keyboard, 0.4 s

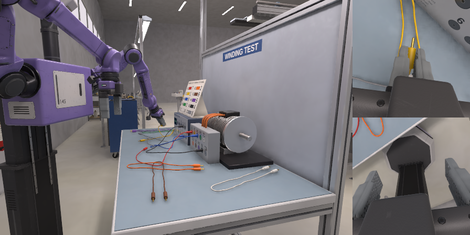R -251 92 763, 0 100 0, -14 0 -99, 94. L -98 247 1397, 39 82 42, 73 0 -68, 11. Base. Camera 351, 0 14 99, 100 1 0

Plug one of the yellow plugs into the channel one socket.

L> d18 r5 w5 e16 x11
